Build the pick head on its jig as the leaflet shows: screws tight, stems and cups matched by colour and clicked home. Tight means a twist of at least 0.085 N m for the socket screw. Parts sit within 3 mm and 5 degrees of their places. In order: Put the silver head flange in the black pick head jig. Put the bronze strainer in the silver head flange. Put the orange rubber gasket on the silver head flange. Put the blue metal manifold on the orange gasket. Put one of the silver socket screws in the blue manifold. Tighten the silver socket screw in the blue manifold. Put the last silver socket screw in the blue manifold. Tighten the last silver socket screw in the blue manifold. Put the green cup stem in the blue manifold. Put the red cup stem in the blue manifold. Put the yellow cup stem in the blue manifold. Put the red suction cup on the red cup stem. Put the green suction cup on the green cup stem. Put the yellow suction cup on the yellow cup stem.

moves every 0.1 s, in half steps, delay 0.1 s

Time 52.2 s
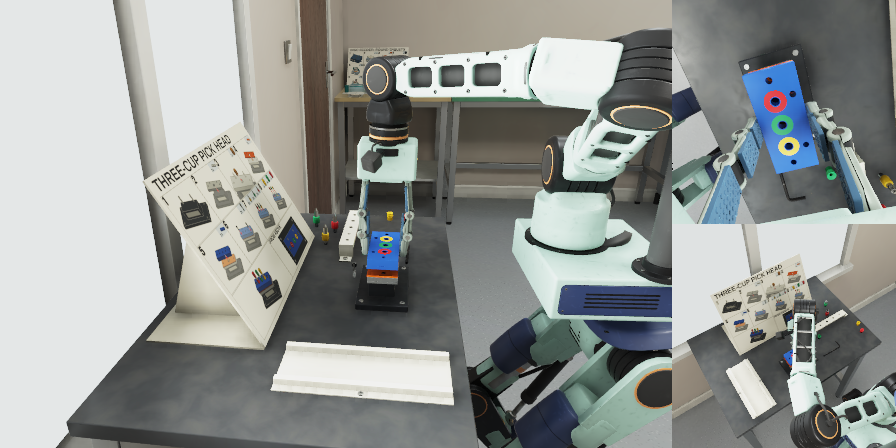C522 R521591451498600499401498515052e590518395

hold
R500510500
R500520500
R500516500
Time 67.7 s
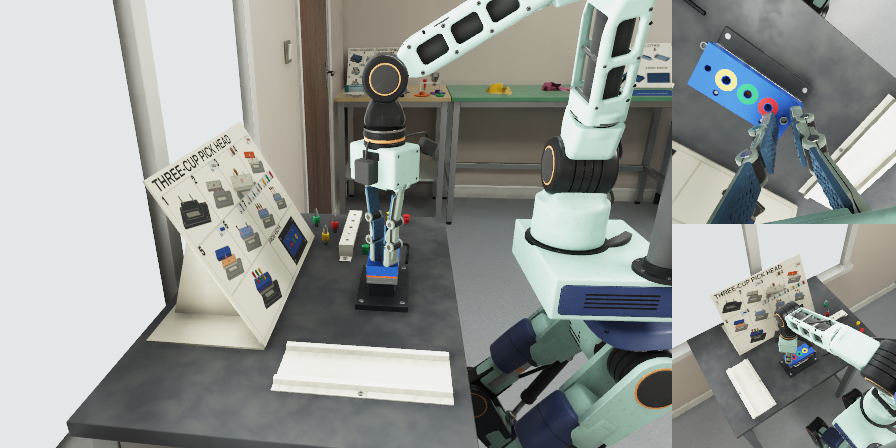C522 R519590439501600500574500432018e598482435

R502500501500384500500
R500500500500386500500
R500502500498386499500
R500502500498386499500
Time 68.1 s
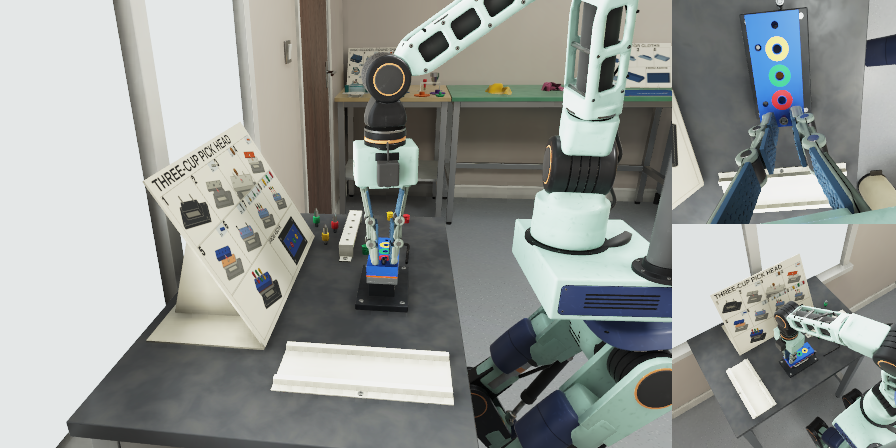C522 R519590439500600500599500513018e597479445

R500500500500388500500
R502500501500386500500
R502500501498384499500
R500500500498388499500
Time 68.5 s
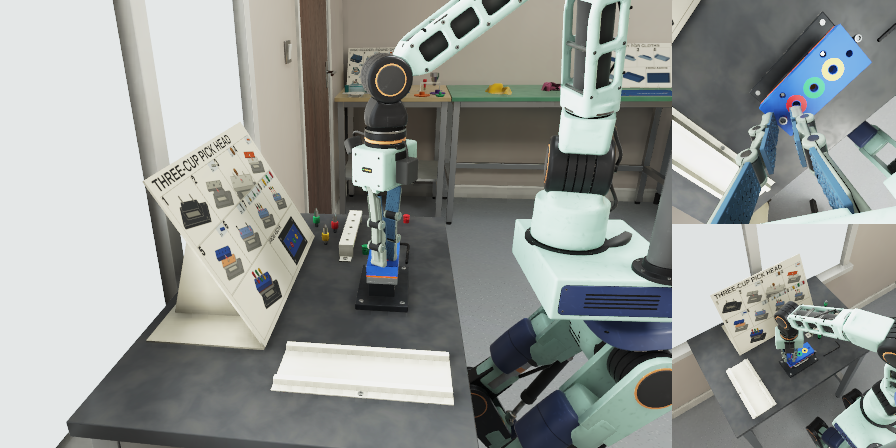C522 R520590439500600500554500584018e596478450

R500500500500414500500e497496518
R500502500500436500500
R500500500498458499482e496498520
R501500498500482500500
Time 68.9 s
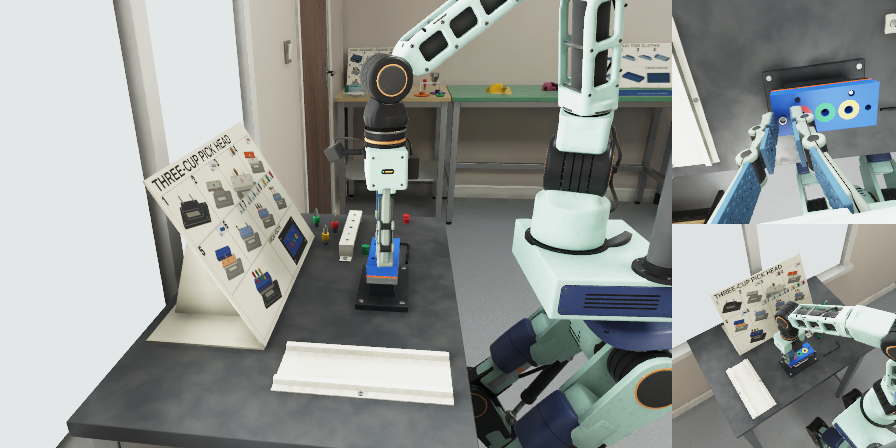C522 R519590439500600500497500600018e595477453

hold
hold
hold
hold
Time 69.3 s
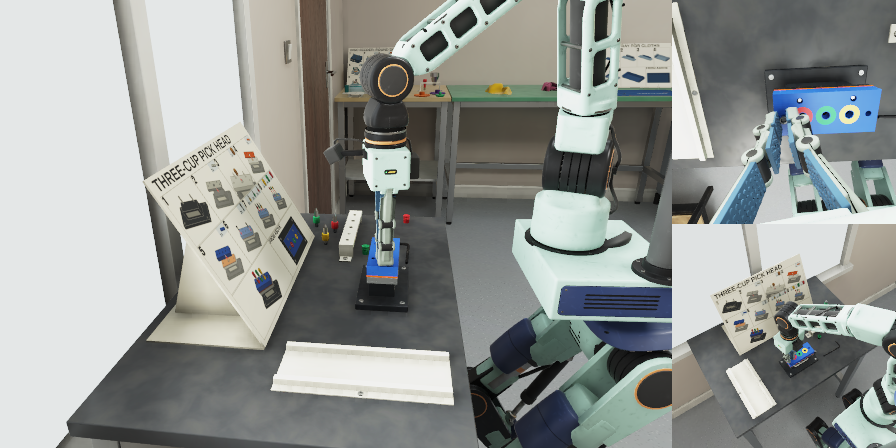C522 R519590439500600500493500600009e594477455

R500500500500514500500
R500500500500540500500e505500483
R500500500500570500500
R500500500500596500500
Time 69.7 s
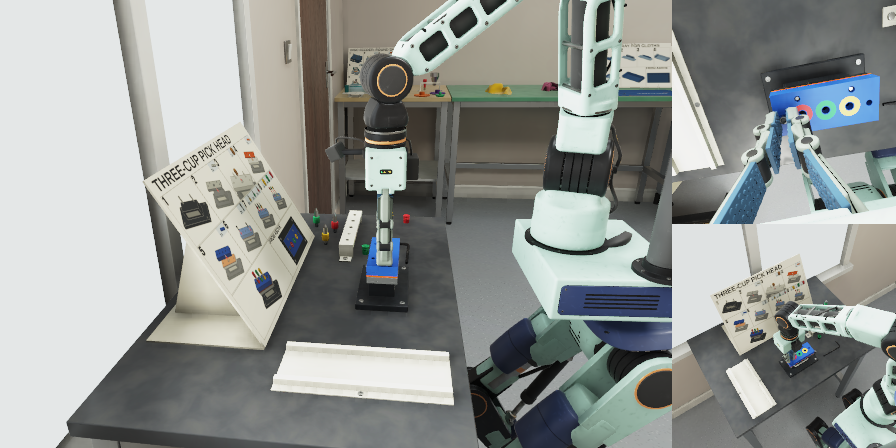C522 R519590439500600500514500599009e595477453

R500498500500610500500
R500498500502614501500
R500498500502614501500
R500498500502614501500
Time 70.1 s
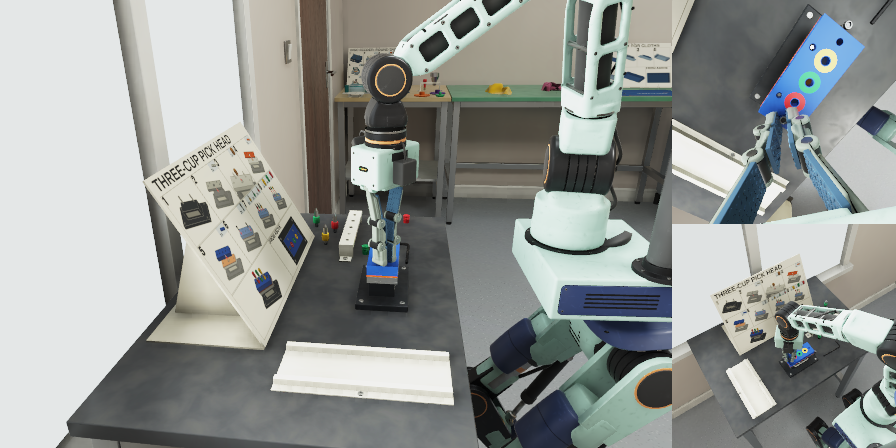C522 R519590439500600500582500557009e596478448

R500498500502614501500
R500498500500614500500
R500498500500616500500e508516454
R500498500503614499500
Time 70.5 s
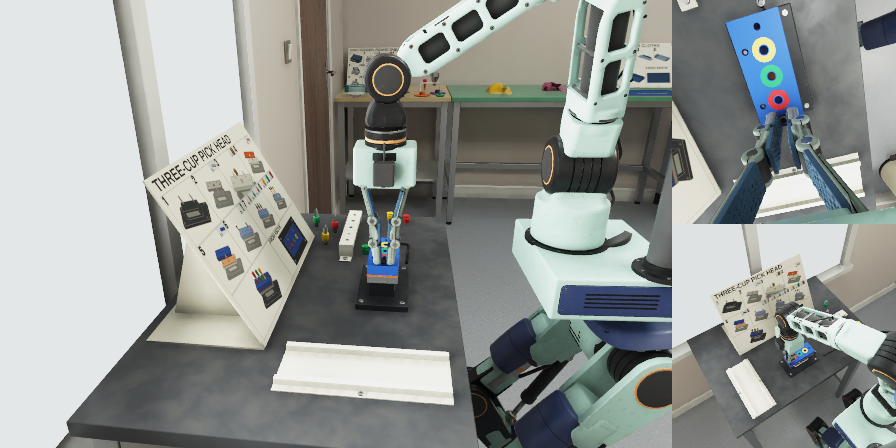C522 R519590439500600499597500475009e598480440

R500498500503612499500
R500498500502614501500e507526445
R500498500502614501500
R500498500502616501500
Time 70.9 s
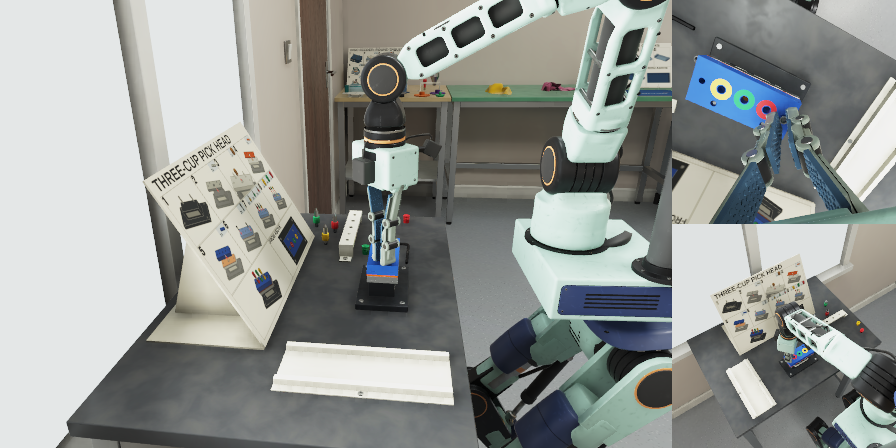C522 R519590439500600500544500410009e599485428

R501498498502616501500
R501498498500614500500
R499498497500614500500
R499498497500614500500
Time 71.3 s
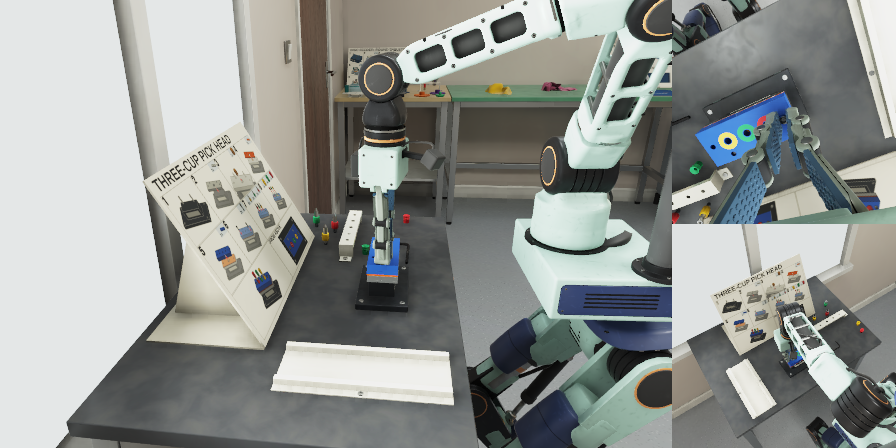C522 R519590439500600500460500408009e600494414

R499498497502614501500e492562441
R499498497502616501500
R500498496500616500500
R500498496500614500500e485558457
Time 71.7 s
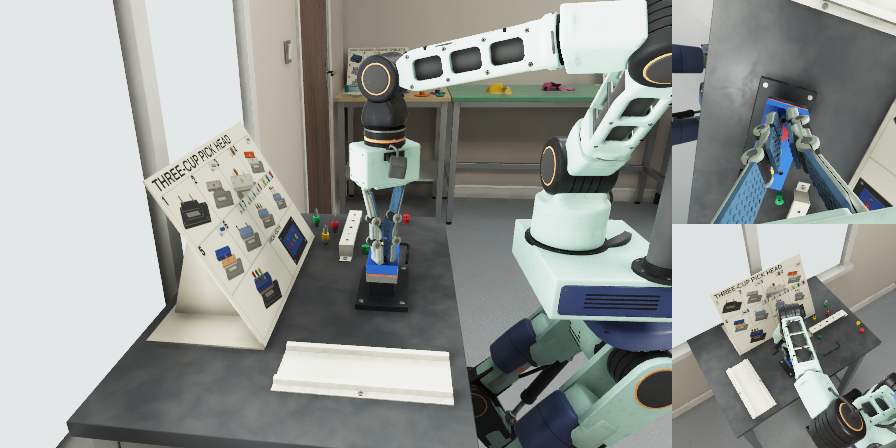C522 R519589439500600500404500472009e598507402

R499498497500602500500
R499498497500582500500
R499498497500554500500e492530484
R499498497500524500500
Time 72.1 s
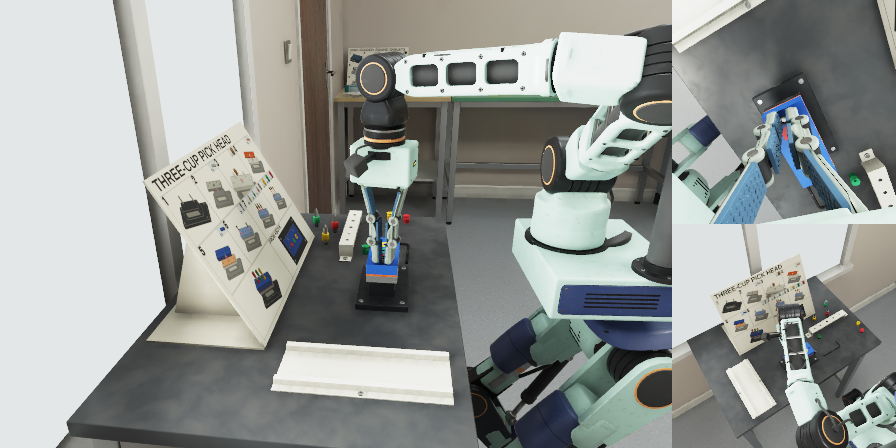C522 R519589439500600500408500539008e595517395

hold
hold
R499498497500498500514
R499498497500498500510
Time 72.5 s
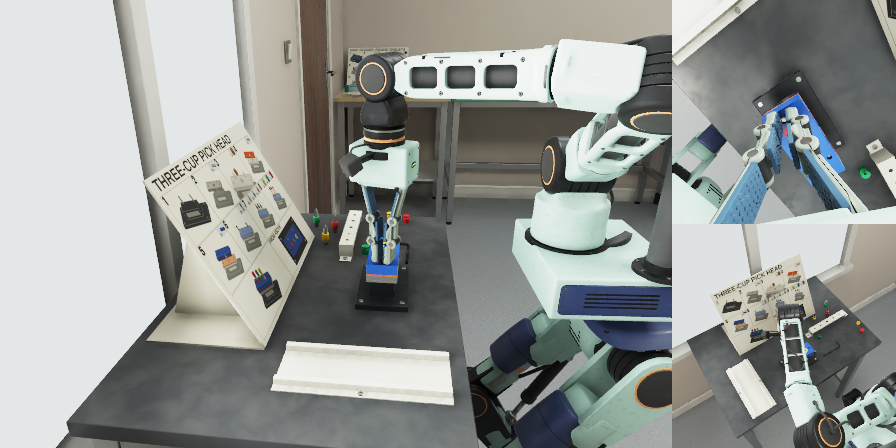C522 R519589439500600500411500545008e595520393

hold
hold
hold
hold
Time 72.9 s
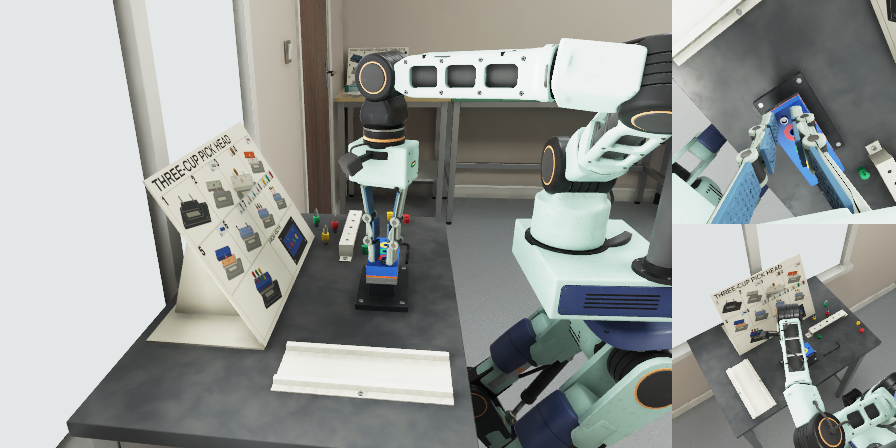C522 R519589439500600500410500544018e595519393

R501500503500496500500
R502500501498474499500
R500502500498446499500
R500502500500416500500e512460524
R500500500499396502500
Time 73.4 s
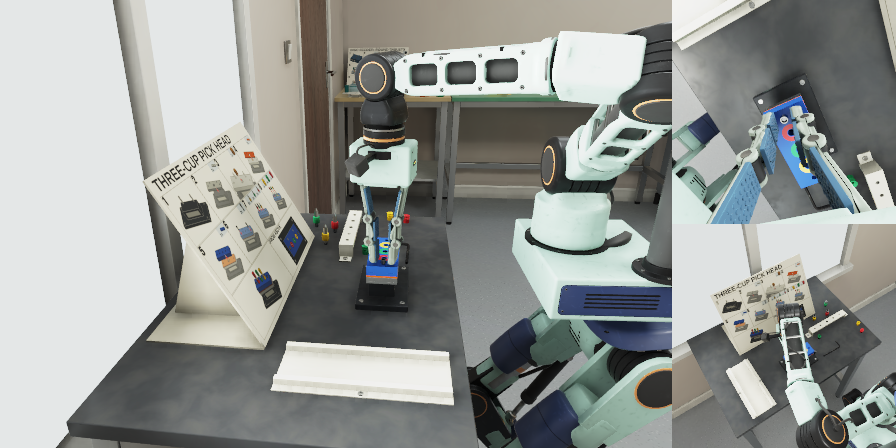C522 R519589439501600500403501525018e595516396

R500500500500388500500e517446539
R500498500500384500500
R501500498500384500500e511446548
R502500501500386500500
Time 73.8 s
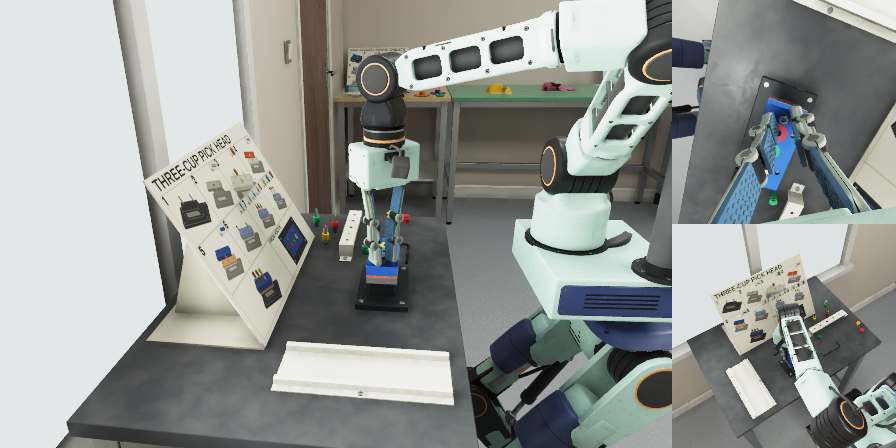C522 R519589439500600500416500446018e599504404

R500500500500386500500
R500500500498388499500
R500500500498388499500e501454563
R502500501500384500500
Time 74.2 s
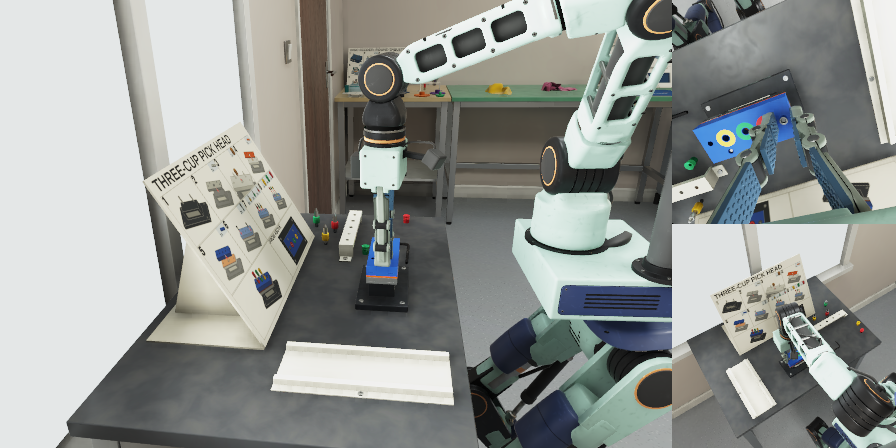C522 R519590439500600500485500401018e600492417

R502500501500386500500
R500500500500386500500
R500500500500386500500
R500500500500386500500
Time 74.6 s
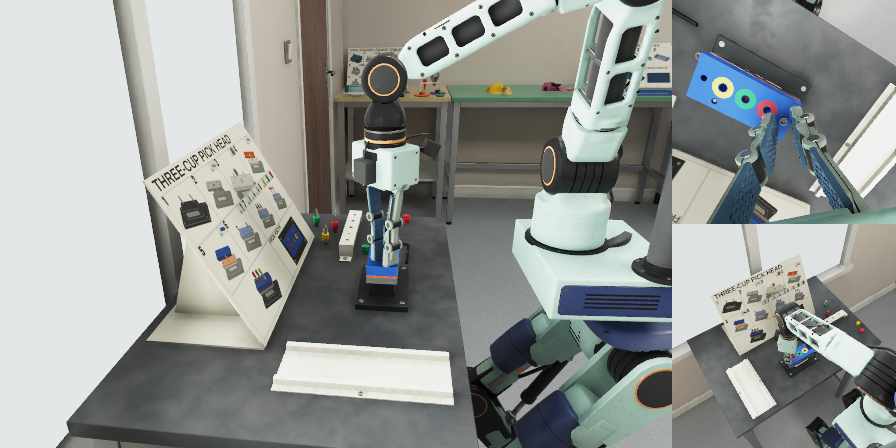C522 R519590439500600500566500425018e599484432

R500500500498384499500
R500500500498386499500
R500500500500386500500
R500500500500384500500
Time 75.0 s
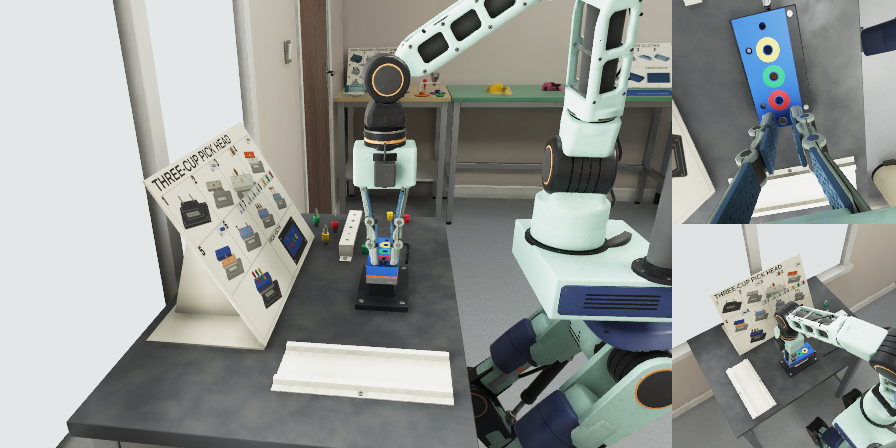C522 R519590439500600500600500491018e597479443

R500500500500386500500
R500500500498386499500
R502500501498384499500
R500500500500392500500
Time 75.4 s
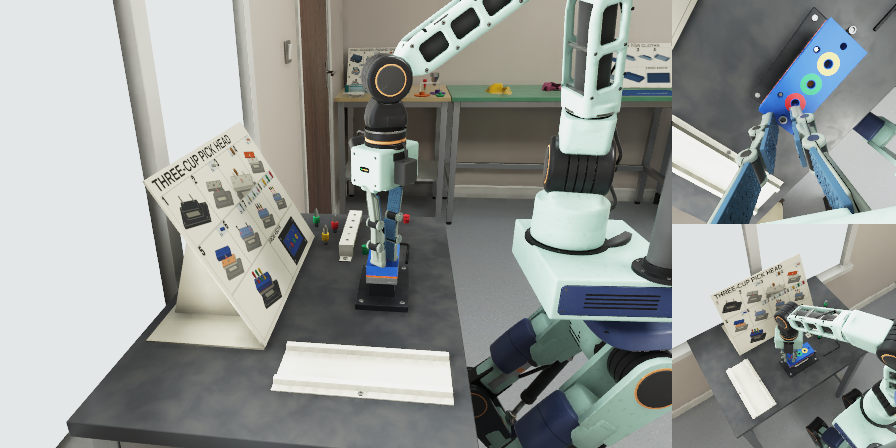C522 R519590439500600500563500578018e596478449

R500502500500418500500e495496517
R500502500500444500500
R500500500498460499482e496498520
R501500498498474499500
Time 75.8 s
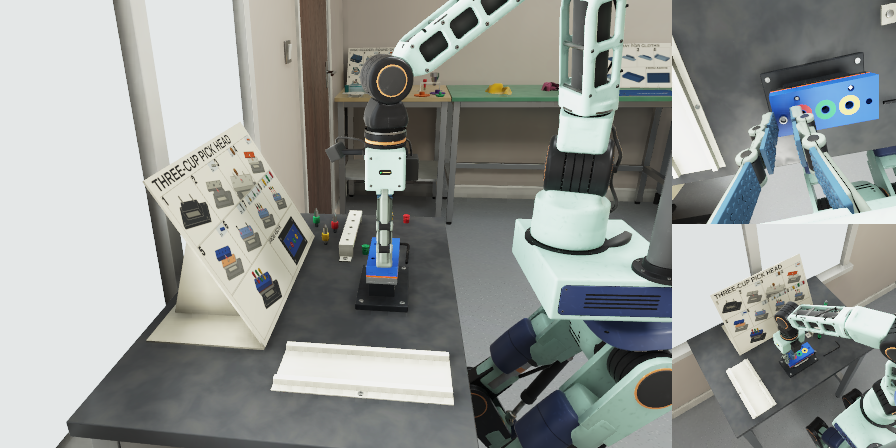C522 R519590439500600500505500600018e595477452

R499500502500490500500
hold
hold
hold
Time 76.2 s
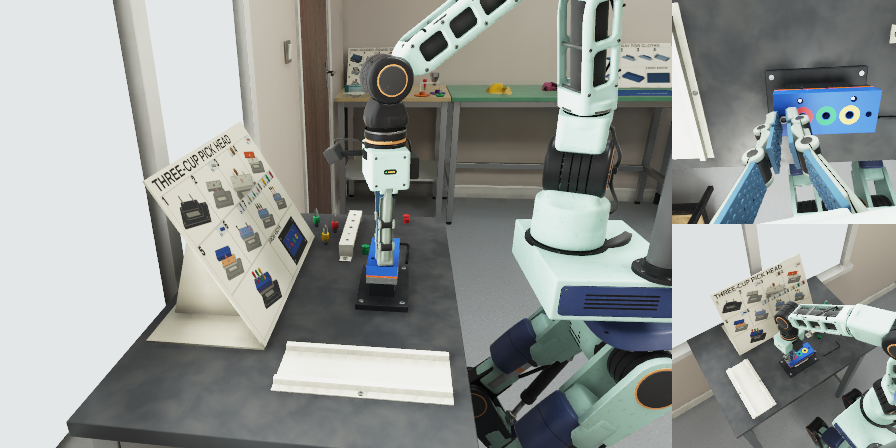C522 R519590439500600500493500600008e594477454

hold
R500500500500520500500
R500500500500546500500e504500484
R500500500500574500500
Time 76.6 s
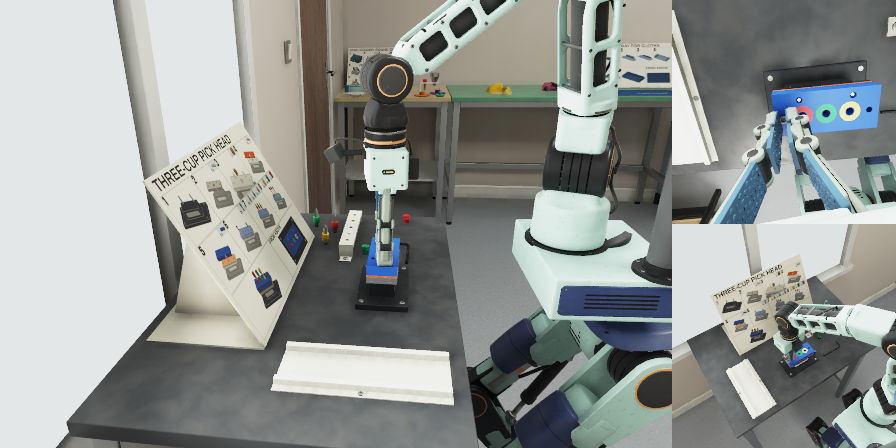C522 R519590439500600500504500600008e594477454

R500498500502600501500
R500498500502610501500
R500498500500614500500
R500498500500616500500
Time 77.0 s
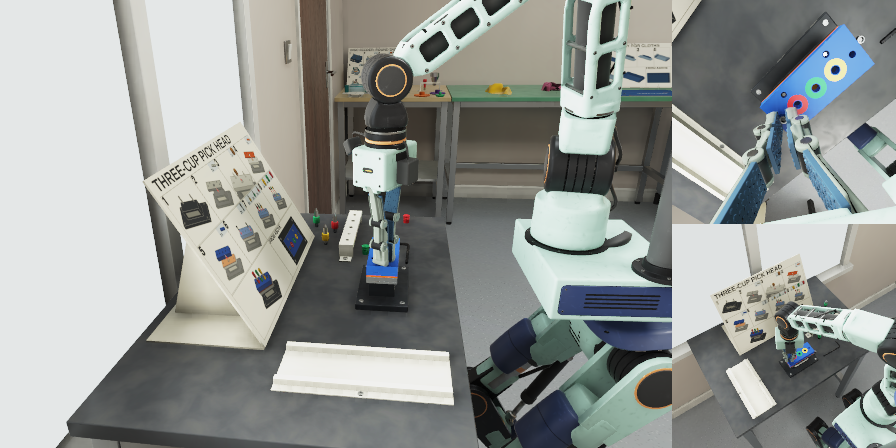C522 R519590439500600500570500571008e596478449

R500498500502614501500e507508473
R500498500503616499500
R499498502500616500500
R500498500502616501500
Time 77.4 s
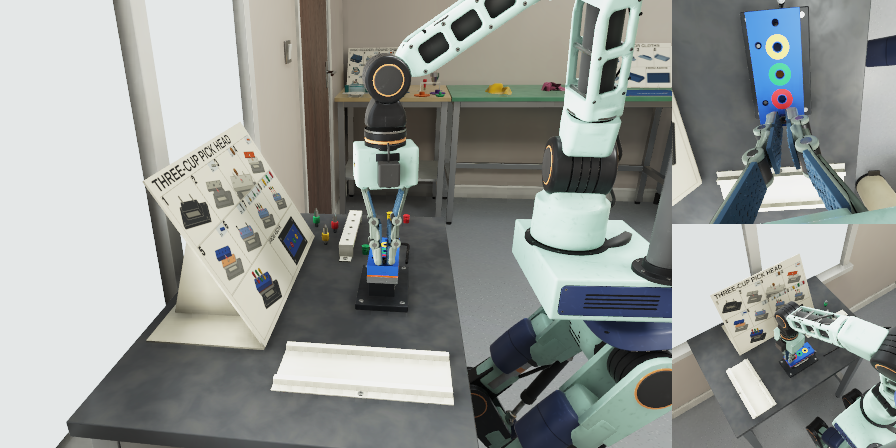C522 R519590439500600500600500493008e597479443

R500498500502616501500
R500498500503614499500
R500498500500612500500e505526446
R500498500502614501500
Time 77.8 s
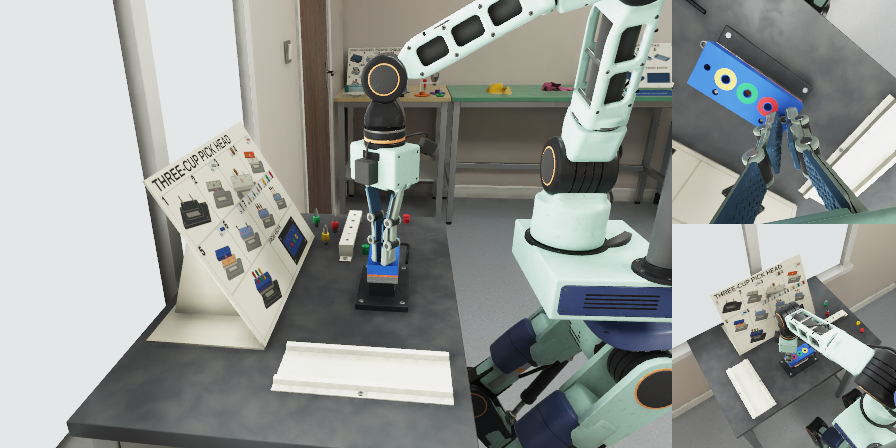C522 R519590439500600500558500419008e599484430

R500498500502614501500
R501500498501614498500
R501498498500616500500
R501498498502616501500
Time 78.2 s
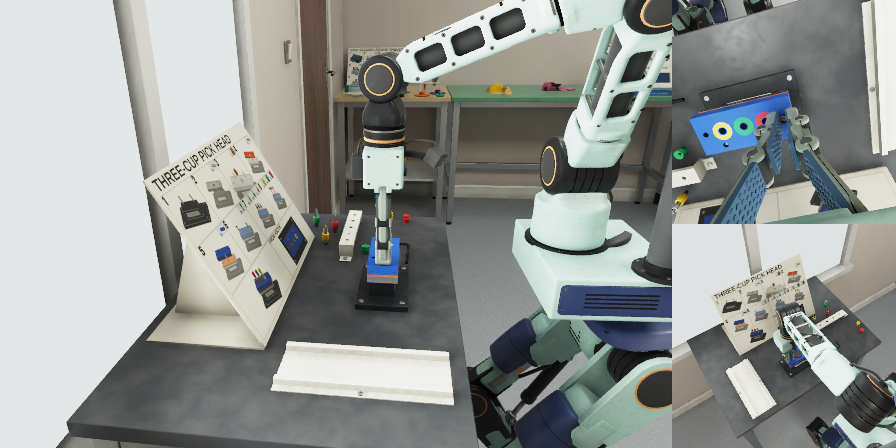C522 R519590439500600500477500403008e600492417

R501498498502614501500
R499498497500614500500
R500498496500616500500e487560447
R500498496500614500500
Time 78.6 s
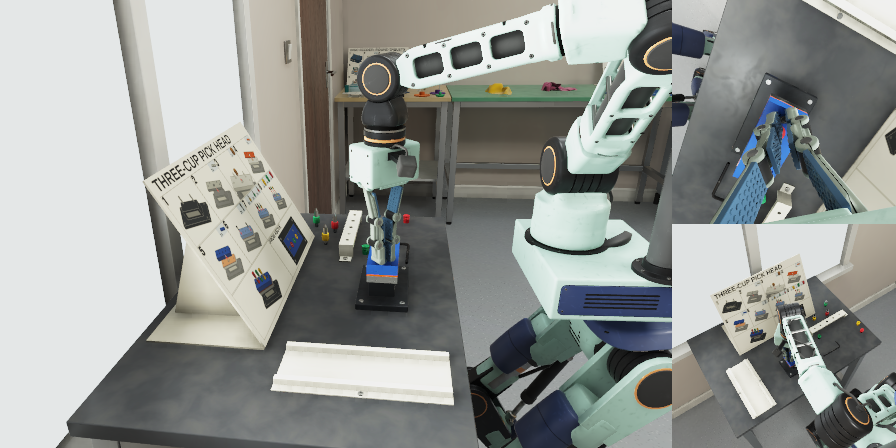C522 R519590439500600500411500455008e599503405

R500498496500614500500
R500498496500600500500e486554466
R500496496500578500500
R498496495500548500500
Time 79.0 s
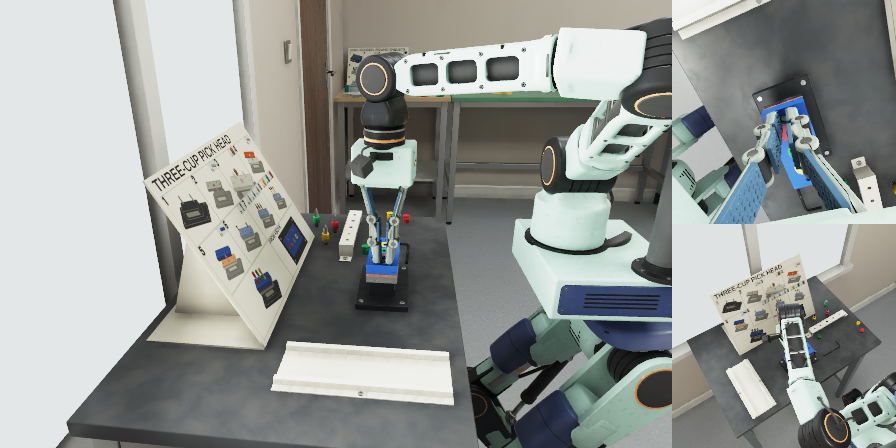C522 R519590439500600500405500531008e596515396

hold
hold
R500498496499500502515
R500498496499500502510
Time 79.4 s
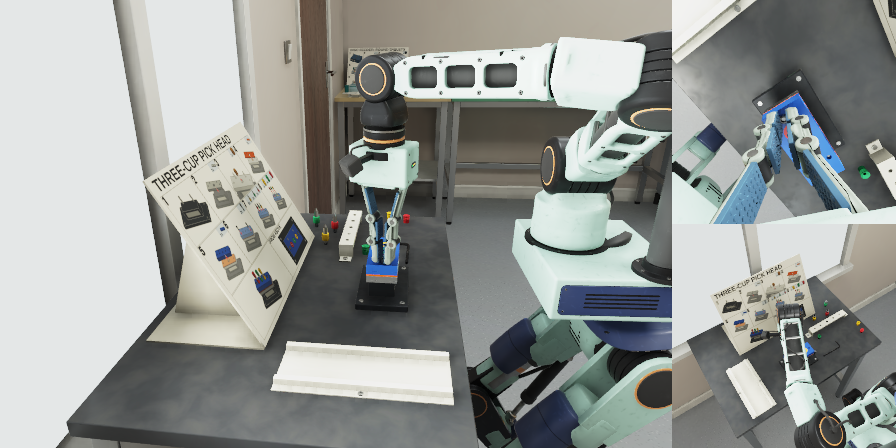C522 R519589439500600501410500544008e595519394

R499498497
hold
hold
hold
hold
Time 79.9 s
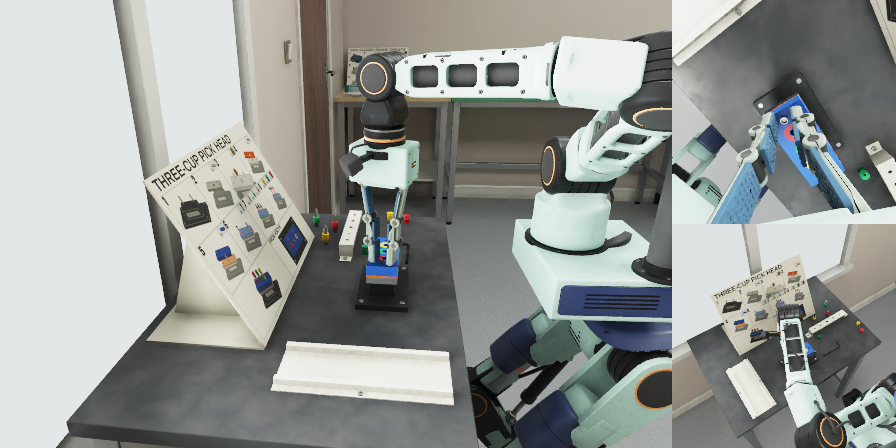C522 R519589439500600500410500544018e595519394

R500500500500480500500
R500500500500454500500
R502500501498424499500e508464523
R502500501500402500500
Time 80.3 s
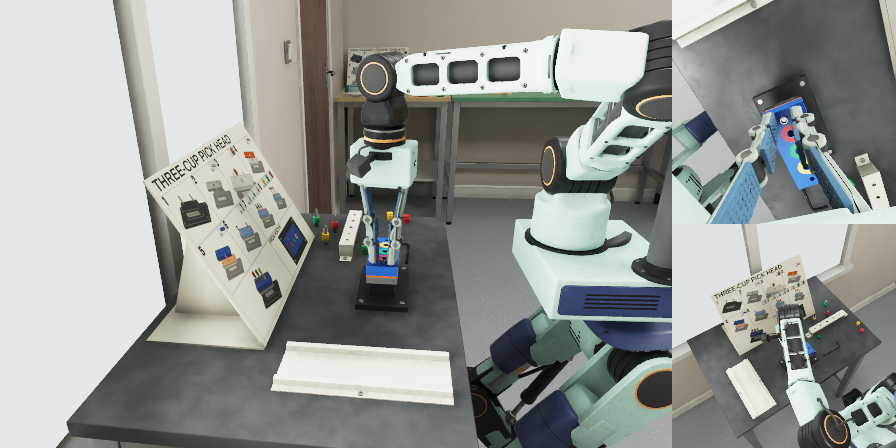C522 R519589439500600500403500522018e596516395

R499500502500388500500
R500500500500384500500e510442545
R500500500500386500500
R503500499500386500500
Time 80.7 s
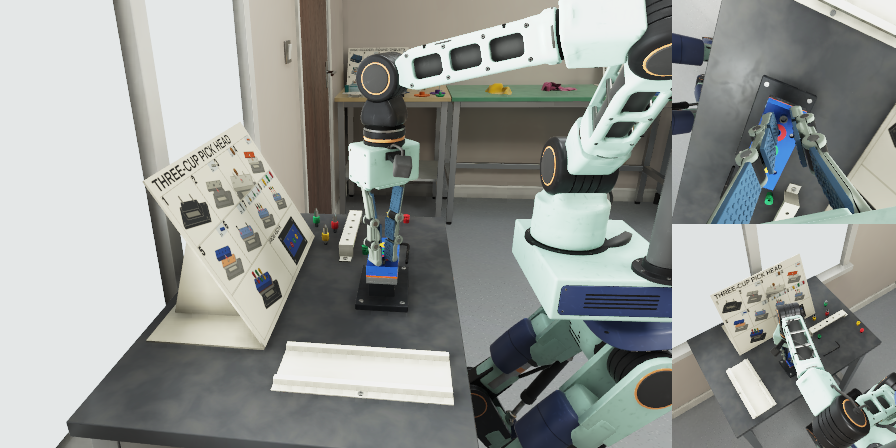C522 R519589439500600500418500443018e598505404

R500500500500384500500
R499500502500386500500e504452560
R500500500500384500500
R502500501500386500500
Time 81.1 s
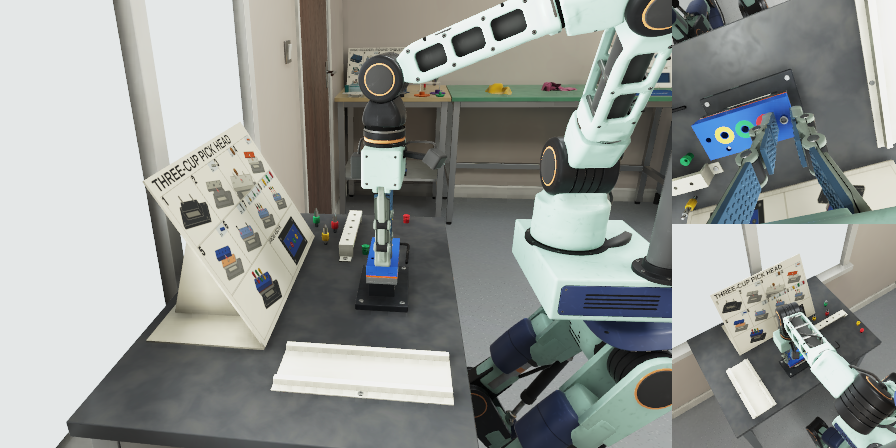C522 R519590439500600500491500400018e600493416

R500500500500386500500
R500500500500388500500
R500500500498388499500
R502500501498386499500
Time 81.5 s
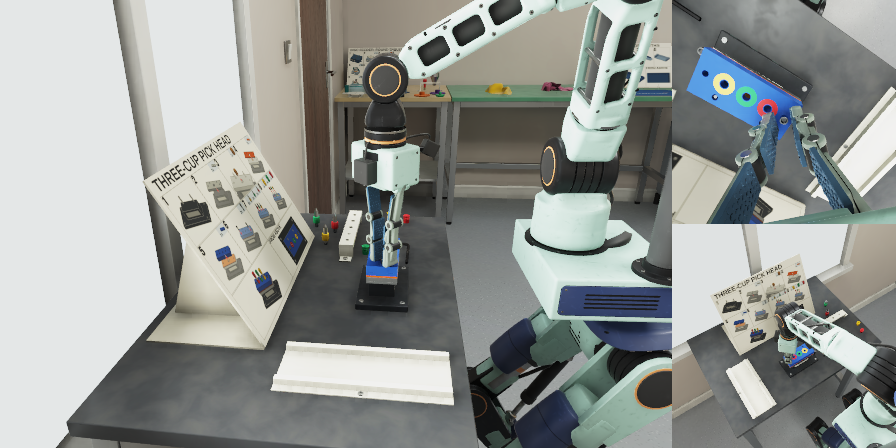C522 R519590439500600500569500428018e599484432

R500500500500384500500
R501500498500386500500
R500500500500384500500
R499500502500384500500
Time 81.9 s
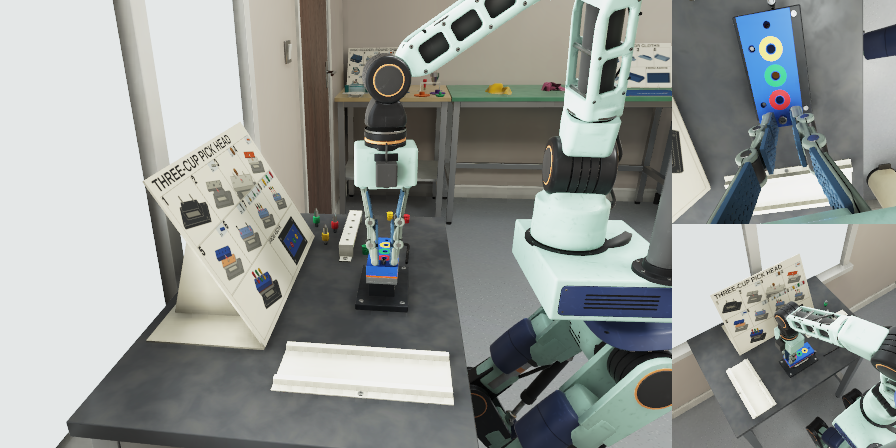C522 R519590439500600500600500507018e597479443

R500500500500386500500
R500500500498386499500
R500500500498386499500
R500500500500386500500
